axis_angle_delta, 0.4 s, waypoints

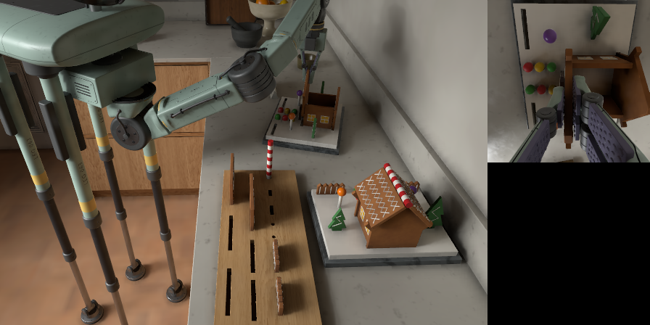R 534 463 172, 1 0 -100, 96 29 1, 8. Base. Camera 977 -648 682, -43 69 -59, 85 53 0

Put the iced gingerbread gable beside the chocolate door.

position: 0.0 0.0 -1.0; rotation: 0.21 0.21 -0.95 0.9; gripper: 0.7
base: 0.0 0.0 0.0
